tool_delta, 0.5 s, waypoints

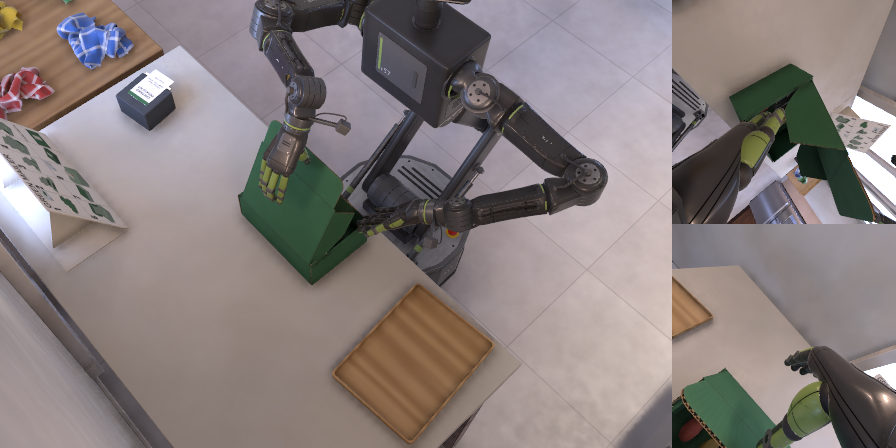R -82 1395 921, 4 100 6, -54 7 -84, 96, tips 15 -12 123, 21 106 124, 4 107 126, -13 107 121, -28 104 102. L 92 1498 931, -86 -24 45, 30 -95 7, 28, tips 55 -104 75, 27 -143 97, 5 -150 106, -17 -145 98, -40 -123 85. Base. Camera 2506, 1 87 50, 100 -1 0

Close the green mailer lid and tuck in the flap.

R505479515t500500500i500500500m500501499r500500500l500500500 L489500533501496502500t500500500i500500500m500497496r500501500l500500500 B500500500
